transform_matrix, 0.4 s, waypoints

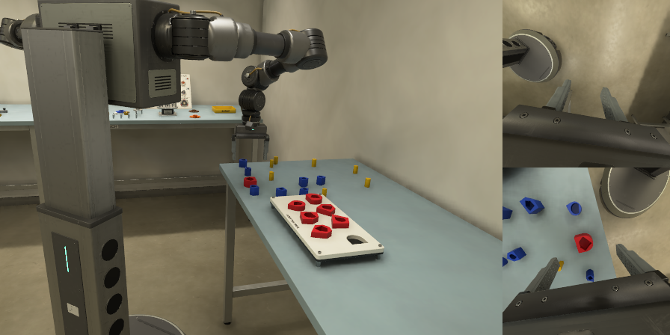R 415 -275 969, 0 0 -100, -57 82 0, 106. L 344 480 1005, 0 0 -100, 84 54 0, 56. Base. Camera -783 -839 1357, 86 40 -31, 43 -90 4
right matrix: -0.824 -0.567 -0.003 0.415 -0.567 0.824 -0.003 -0.275 0.004 -0.001 -1.000 0.969; gripper: 0.106
left matrix: -0.539 0.842 -0.003 0.344 0.842 0.539 0.003 0.480 0.004 -0.001 -1.000 1.005; gripper: 0.056
base: 0.000 0.000 0.000

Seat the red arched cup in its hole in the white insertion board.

right matrix: -0.818 -0.575 -0.005 0.423 -0.575 0.818 -0.004 -0.277 0.006 -0.001 -1.000 0.911; gripper: 0.073
left matrix: -0.539 0.842 -0.003 0.344 0.842 0.539 0.003 0.480 0.005 -0.001 -1.000 1.005
